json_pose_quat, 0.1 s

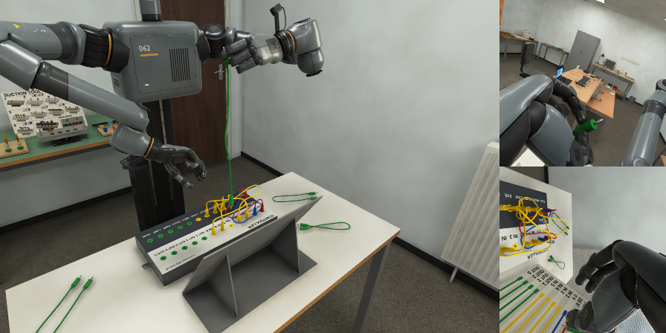R 405 -77 308, 69 27 -67, -36 93 1, 35, tips 16 21 124, 26 73 125, 6 72 125, -13 40 67. L 498 -25 652, -63 -63 -46, -63 76 -18, 0, tips 17 -33 107, 25 -56 109, 6 -44 66, -13 -42 58. Base. Camera 1104 -448 763, -68 57 -46, 63 77 2
{"right": {"position": [0.405, -0.077, 0.308], "rotation": [0.397, -0.168, 0.899, 0.078], "gripper": 0.035, "thumb": [0.016, 0.021, 0.124], "index": [0.026, 0.073, 0.125], "middle": [0.006, 0.072, 0.125], "ring": [-0.013, 0.040, 0.067]}, "left": {"position": [0.498, -0.025, 0.652], "rotation": [0.458, 0.245, -0.819, 0.245], "gripper": 0.000, "thumb": [0.017, -0.033, 0.107], "index": [0.025, -0.056, 0.109], "middle": [0.006, -0.044, 0.066], "ring": [-0.013, -0.042, 0.058]}, "base": [0.000, 0.000, 0.000]}

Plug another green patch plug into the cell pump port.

{"right": {"position": [0.432, -0.070, 0.296], "rotation": [0.390, -0.189, 0.897, 0.084], "gripper": 0.036, "thumb": [0.017, 0.020, 0.124], "middle": [0.006, 0.073, 0.125]}, "left": {"position": [0.499, -0.025, 0.652], "thumb": [0.018, -0.037, 0.106], "index": [0.025, -0.052, 0.106], "ring": [-0.013, -0.041, 0.059]}}
